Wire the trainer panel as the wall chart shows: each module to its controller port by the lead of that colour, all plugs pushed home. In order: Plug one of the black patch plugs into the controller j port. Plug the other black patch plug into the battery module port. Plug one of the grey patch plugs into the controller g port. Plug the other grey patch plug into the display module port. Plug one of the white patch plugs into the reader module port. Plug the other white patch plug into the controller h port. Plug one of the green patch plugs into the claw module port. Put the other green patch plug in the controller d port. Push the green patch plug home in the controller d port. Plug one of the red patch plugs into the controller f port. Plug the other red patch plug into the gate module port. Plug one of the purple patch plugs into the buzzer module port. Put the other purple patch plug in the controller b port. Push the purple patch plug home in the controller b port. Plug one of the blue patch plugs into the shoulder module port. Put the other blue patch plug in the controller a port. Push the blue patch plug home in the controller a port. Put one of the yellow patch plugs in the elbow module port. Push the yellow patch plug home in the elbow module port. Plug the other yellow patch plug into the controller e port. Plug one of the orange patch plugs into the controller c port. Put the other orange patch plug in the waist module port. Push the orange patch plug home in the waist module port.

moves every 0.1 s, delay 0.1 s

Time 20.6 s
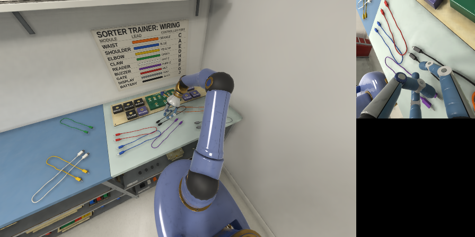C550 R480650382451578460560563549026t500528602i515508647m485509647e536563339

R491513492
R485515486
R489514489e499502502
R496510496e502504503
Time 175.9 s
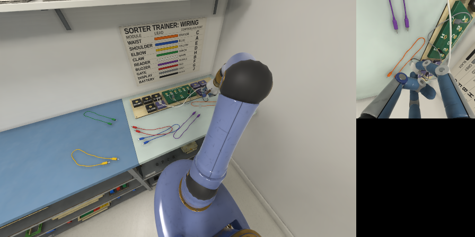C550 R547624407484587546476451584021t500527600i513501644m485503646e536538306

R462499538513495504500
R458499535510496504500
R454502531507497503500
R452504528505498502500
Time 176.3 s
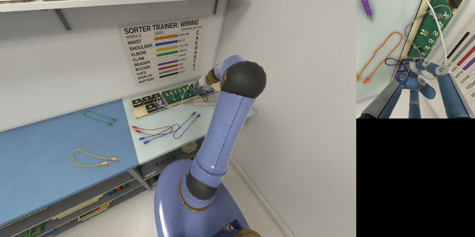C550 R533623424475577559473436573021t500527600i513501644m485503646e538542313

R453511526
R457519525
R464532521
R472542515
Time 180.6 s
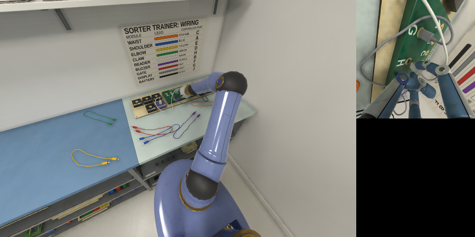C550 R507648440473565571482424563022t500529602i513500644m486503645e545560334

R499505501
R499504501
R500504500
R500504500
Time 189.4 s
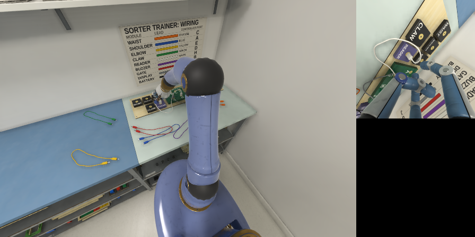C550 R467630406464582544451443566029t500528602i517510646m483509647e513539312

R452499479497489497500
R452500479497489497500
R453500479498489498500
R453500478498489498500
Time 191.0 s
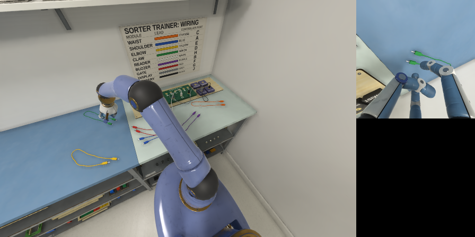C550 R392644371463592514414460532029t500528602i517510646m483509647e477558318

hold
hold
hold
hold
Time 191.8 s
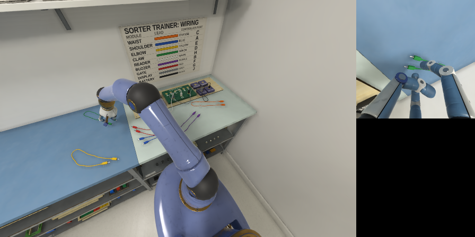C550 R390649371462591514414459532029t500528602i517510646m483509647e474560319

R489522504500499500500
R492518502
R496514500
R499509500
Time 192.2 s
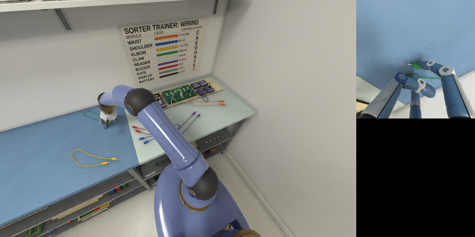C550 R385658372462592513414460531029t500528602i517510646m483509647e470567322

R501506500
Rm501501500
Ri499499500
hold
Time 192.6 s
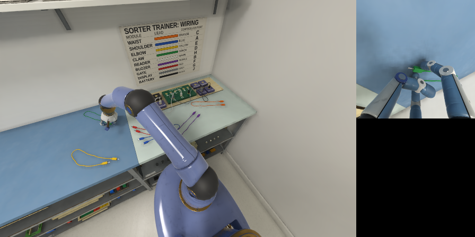C550 R385660372462591514414459531029t500528602i517510646m483510646e469568322

Ri498498501
R500502500i494496501m506496501
Ri490493496m511493495
hold
Ri494495496m505496496
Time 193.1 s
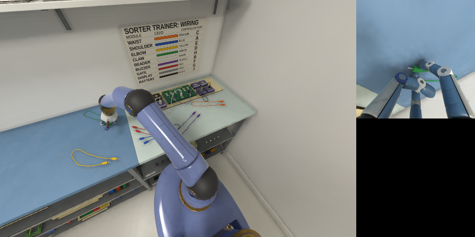C550 R385660372461591513414459531024t500528602i514509647m487508647e469568322

Ri496496498m502500499
Ri497496498m502502500
hold
Rt500500498i498495498m502502500
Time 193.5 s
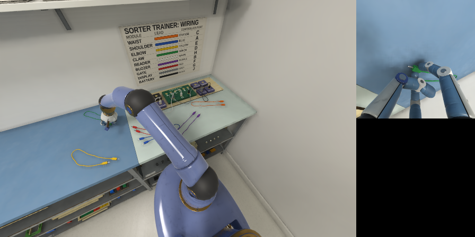C550 R385660372461591513414459531022t500528602i513508646m488505645e469568322

Rt500499497m501501500
Ri499494499m501501501
Rm500501501
Ri500495500
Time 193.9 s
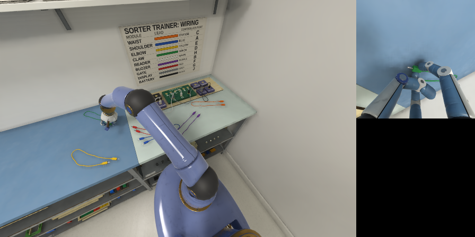C550 R385660372461591513414459531022t500528600i513507646m488506645e469568322

Rt500500501i501496500
Rm499501501
R501502496t500501502i502496500
R501500489t500501502i503496500
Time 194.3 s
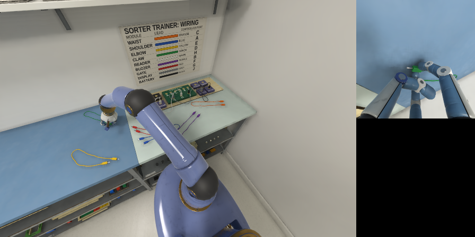C550 R385660372461591513414459531022t500527600i513507646m488507646e470568322

R501499480500498500500m499499500
R501497472500496500500t500500498i504499501
R502495470500493500500i491498497m509495496
R500500500500500500500m509496496
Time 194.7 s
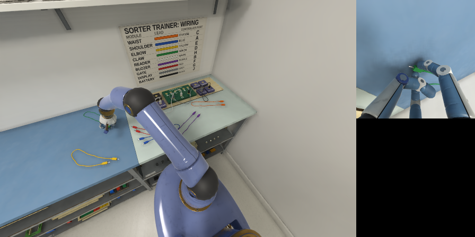C550 R385660365461591513413459528024t500528602i516503646m486507647e471564319

hold
Rt500500501
hold
Rt500500502
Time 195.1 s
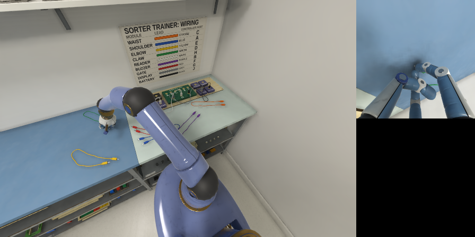C550 R385660365461591513413459528015t500528600i509503644m492503644e471564319

Rt500500502i497498498
R500500498
R501499491500499500500t500500498
R501498483500497499500t500499497i497497498
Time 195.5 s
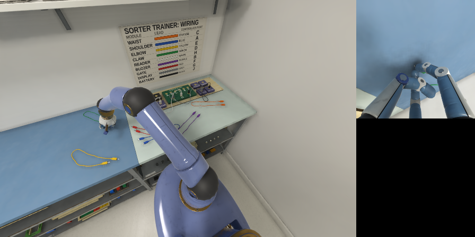C550 R386660365461591513413459528015t500528602i508503644m492503644e471564319

R501496479500491499500i496497498
R503496479500485500500i496497498m504499498
R505497480500482500500i495498498m504498498
R505498480500482500500t500500501
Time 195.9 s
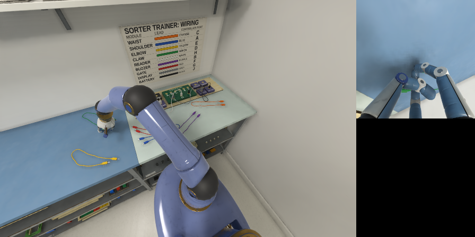C550 R386658356460591508410459518012t500527599i507501642m493503643e473560318

R499500505500505500500t500501501
Rt500501502
Rt500501502
hold
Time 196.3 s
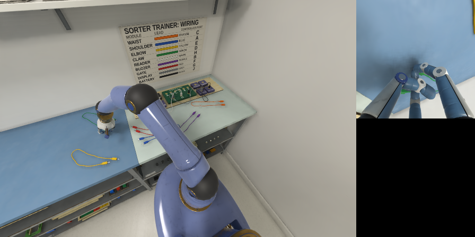C550 R387658355460591507410459515011t500528600i506500642m493502643e474560318

Rt500499498
R500500498500497500500
R502499491500490500500
R504498484499485500500
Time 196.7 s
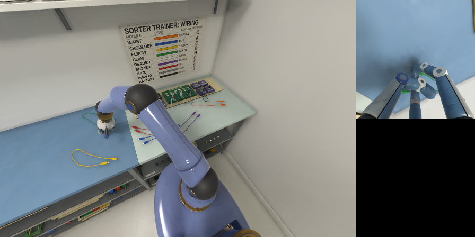C550 R387658355460591507410459514011t500528600i506500642m493502643e474560318

R505498481499482500500
R507499481500481500500
R509500482500481500500t500501501
R510499483499482500500t500501502
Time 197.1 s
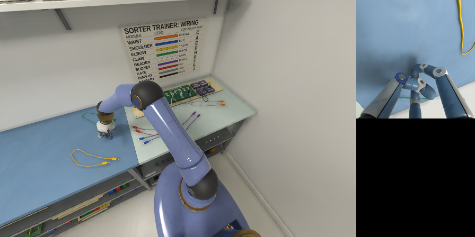C550 R389658348460591497409459492011t500527599i506500642m493502643e478559321

R512499485499482500500t500501502
R514500487499482500500
R516501491500481500500t500499498
R518503495500481500500
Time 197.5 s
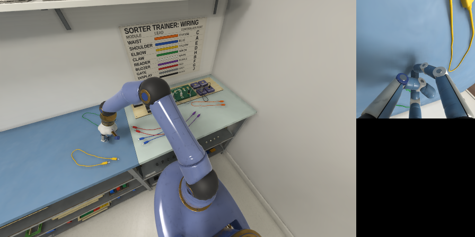C550 R394658341462591486414459468011t500528601i506500642m493502643e483559325

R520504499499482500500
R523504503499484499500
R527505509500489499500
R527505512500494500500t500500501
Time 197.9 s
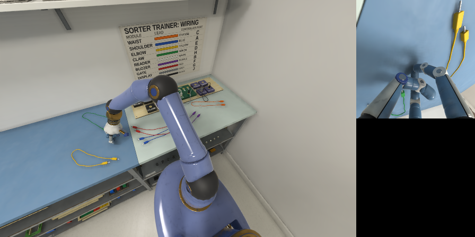C550 R403659340467591477425459447011t500527599i506500642m493502643e489560330

R523504512t500501501
R515503509t500501502
R508503505t500501502
hold
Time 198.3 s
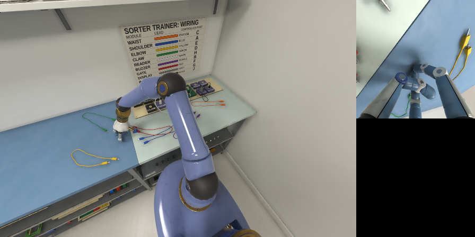C550 R412660344468591475429459443011t500528600i505501642m493503643e495560333

Rt500499498
hold
Ri508504501m490506504
Ri506503500
Ri506503499m488506504
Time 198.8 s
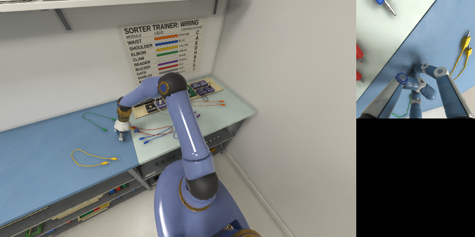C550 R413661345468591475429459443014t500527599i507503642m493505644e496560333

Rt500501501i508505501m486506505
Ri507504502m484504505
Rt500501502i505503503m483503505
Rt500500502m485500504
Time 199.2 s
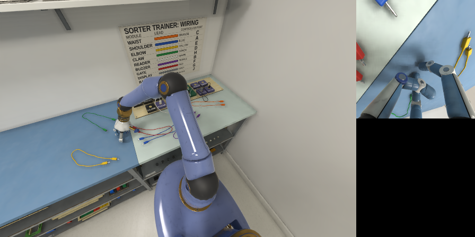C550 R413661345468591475429459443028t500528600i516507643m484511647e496560334

Ri500500501m489496503
Rt500499498m495493502
Rm501490500
Rm504489499
Rm506488498
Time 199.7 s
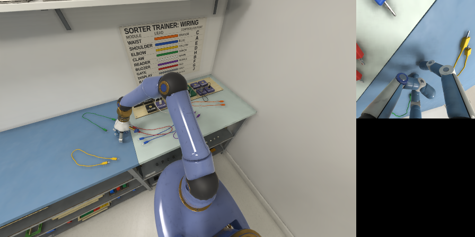C550 R412660345467591475429459443030t500527600i517508645m480511648e496560334

Rm508488496
R499502500499501498500m510487494
R495496502500505498500t500501501m509488494
R490490504501509497500t500501502m506493495
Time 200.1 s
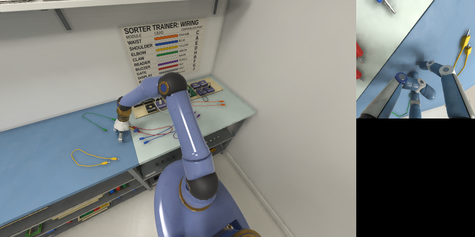C550 R412660345468591475428459444023t500527599i516508645m488503646e496560333

R487486504502513497500t500501502m500503499
R487486506502516496500t500500502i499500501m496508502
R487488506502518496500t500500501i499501501m494509503
R486489506502518496500t500500498i499501501m495506503
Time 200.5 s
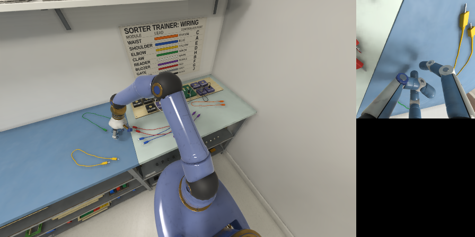C550 R407655348468593484416464459023t500528602i516508645m489504644e492557328

R486490505502517496500t500499497
R487490504501517496500i499500501
R487491504501518496500
R486492505501518496500
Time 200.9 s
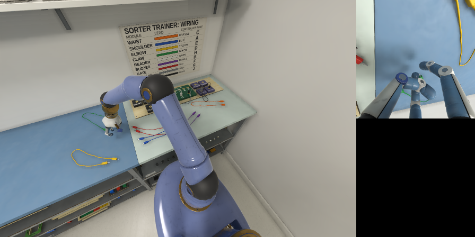C550 R401651350471595493407470481025t500527599i516509646m485508646e485555322

R485493507501517495500t500501501
R485493508501517495500
R484494507500517496500t500501502
R483495505500517496500t500500502
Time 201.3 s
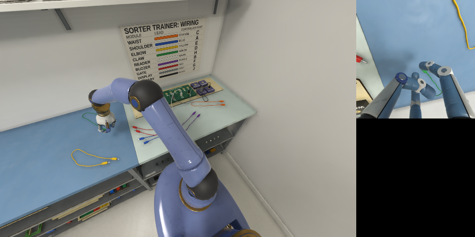C550 R395648353477597501403477505025t500528600i515509647m485508646e478556317

R484496505500517496500t500500502
R484496506500518496500
R485497508499518496500
R485500508499516496500
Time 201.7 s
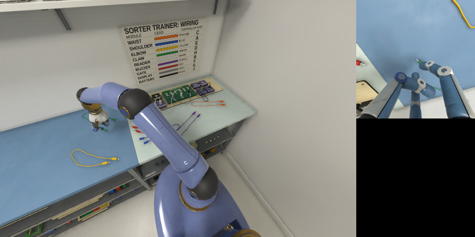C550 R388646356483598505406483530026t500528602i515509647m485508646e469562315

R485506507500511498500
R486508505500506499500
R493506504
hold
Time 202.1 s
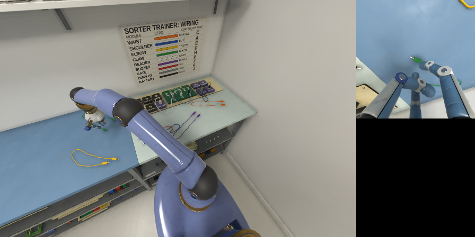C550 R383648358488599506411486544025t500528602i515509647m485508646e461572315

hold
hold
hold
hold
hold
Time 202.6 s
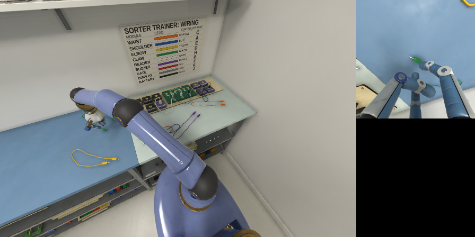C550 R383648359487599506411486543026t500528602i515509647m485508646e461573316

hold
R500499500
hold
hold
hold
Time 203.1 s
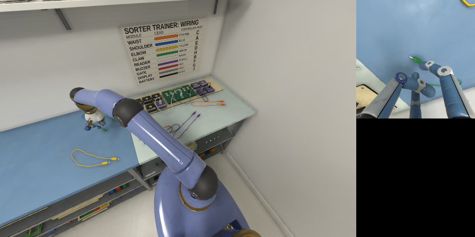C550 R382648359487599506411486543026t500528602i515509647m485508646e461573316

hold
R499508501
R498516501
R497519501
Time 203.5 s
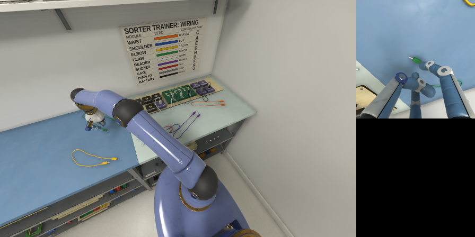C550 R382650359487599506411486543025t500528602i515509647m485508646e460573316

R498518500
R499516500
R500514500
R501510500
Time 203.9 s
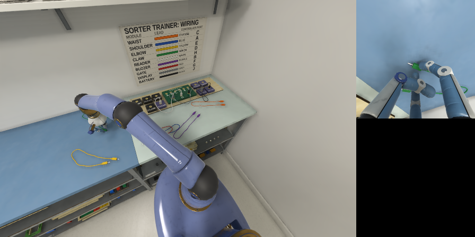C550 R381658359488599506411486543026t500528602i515509647m485508646e459577317

R500507501
hold
hold
Ri501501500
R501502500i501502500
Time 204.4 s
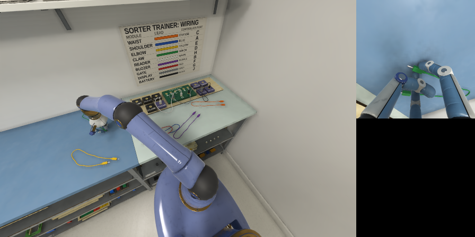C550 R381660359487599506411486543025t500528602i515508646m485508646e458578317

Ri501503501m500501501
Rm499501501
Ri493497500m506496500
Ri487493493m513492493
hold
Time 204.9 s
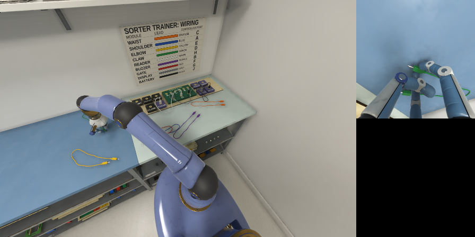C550 R381660359487599506411486543023t500528602i513508647m487508647e459577317

Ri491495494m509496494
Ri492499496m508500496
Ri492500497m508502497
Rt500500498
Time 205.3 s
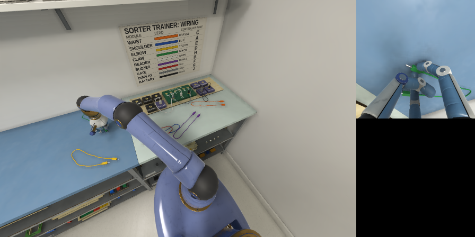C550 R381660359487599506411486543019t500528602i512504644m489503644e458577317

R500500500
hold
hold
Ri490497498m511496496
Rt500500501i486495492m514495492
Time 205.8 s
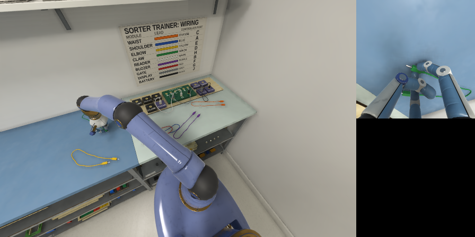C550 R381660359487599506411486543019t500528600i512504644m489504644e458578317

hold
Rt500500502
Rt500500501i487498493m514499493
Rt500500498
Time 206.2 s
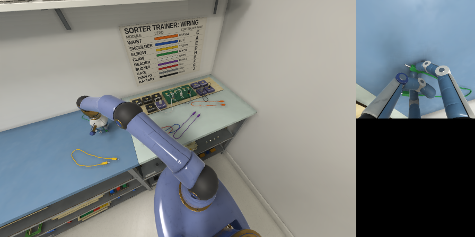C550 R381660359487599506411486543018t500528602i511502644m489501644e459578317

Rt500499497
hold
hold
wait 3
R501497492
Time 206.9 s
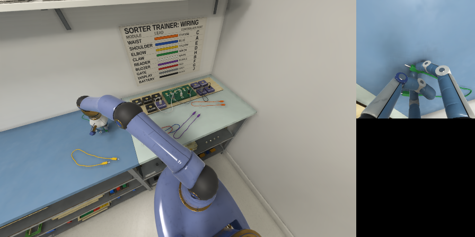C550 R381660359487599506411486543017t500527599i511502644m489501643e459578317

R502494483
R504492475500495500500
R506493474500490500500
R507494478500486500500
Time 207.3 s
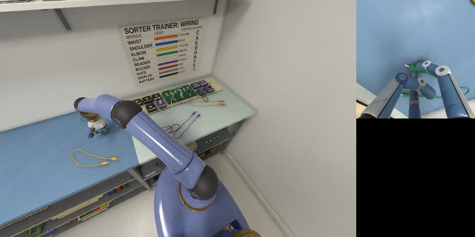C550 R382658353487599506410486541017t500527599i511502644m489501643e460572314

R507495483499483500500
R508496486499481499500
R510497488500480499500
R510498489500480500500
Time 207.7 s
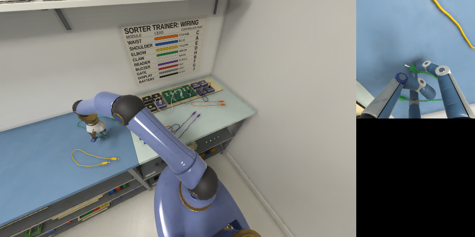C550 R385657345486599502403486519017t500527599i511502644m489501643e464566313

R510500490499481500500
R512500492499481500500
R514501493500481500500
R515501495500481500500
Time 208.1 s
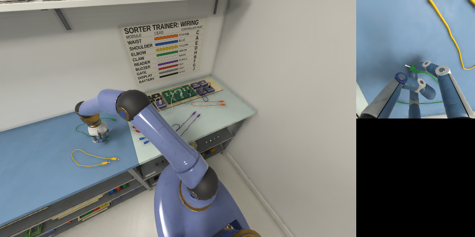C550 R390656340486599498401486490017t500527599i511502644m489501643e469562314

R515502497500481499500
R514502499500481499500
R514501500499481500500
R515501502499481500500
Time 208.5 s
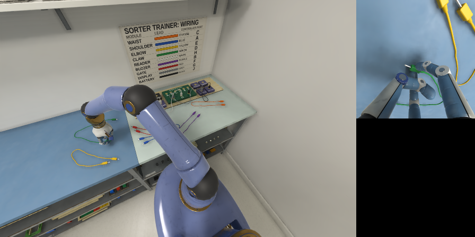C550 R396657339487599495408486463017t500527599i511502644m489501643e473560317

R516503504500481500500
R521504508500484499500
R526505511500489499500
R524505511500494500500
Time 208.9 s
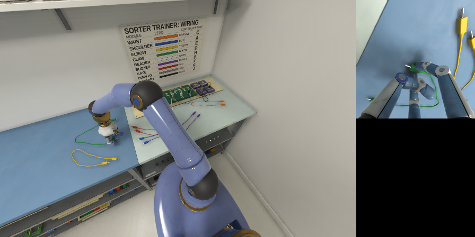C550 R403658340489599492421486440017t500527599i511502644m489501643e478559321

R518504508
R509501504
R503500502
hold
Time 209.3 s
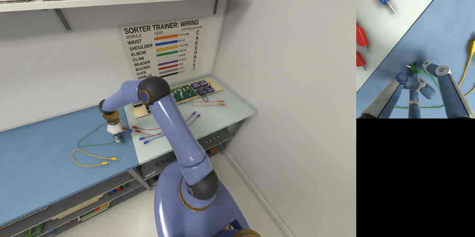C550 R411660344489599491424486436017t500527599i511502644m489501643e483557322

hold
Ri505503499m495503499
Ri506504499m494504499
Ri506504499
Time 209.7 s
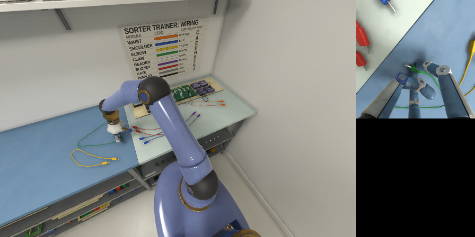C550 R411660344489599491424486436020t500527599i513503643m487502643e483557323

Rt500501501i507504500m494504499
Rt500501502i502503502m497504502
Rt500501502i498502502m501503503
Rt500501502i495500502m504501502
